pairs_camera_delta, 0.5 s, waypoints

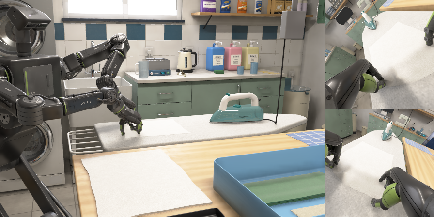R -139 103 1438, -8 86 51, 96 -6 26, 35, tips 15 12 125, 15 81 125, 6 44 74, -10 40 66, -22 39 59. L -171 62 1610, -1 96 27, -95 7 -30, 0, tips 15 -36 125, 17 -50 125, 6 -45 63, -10 -43 56, -22 -42 51. Camera 462, 1 -97 -24

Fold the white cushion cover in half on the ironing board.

R: position x=+3 y=+4 z=+1 rotation rx=+0.1 ry=-0.7 rz=+0.1 grip=-18 thumb thumb_x=+0 thumb_y=+5 thumb_z=+0 index index_x=+0 index_y=-5 index_z=+0 middle middle_x=+0 middle_y=+0 middle_z=+0 ring ring_x=+0 ring_y=+0 ring_z=-1 little little_x=+0 little_y=+0 little_z=+0 | L: position x=+0 y=+1 z=+1 rotation rx=+0.3 ry=+0.2 rz=-0.9 grip=+1 thumb thumb_x=+2 thumb_y=-25 thumb_z=-10 index index_x=+4 index_y=+22 index_z=-11 middle middle_x=+0 middle_y=+0 middle_z=+0 ring ring_x=+0 ring_y=+0 ring_z=+0 little little_x=+1 little_y=+1 little_z=+2
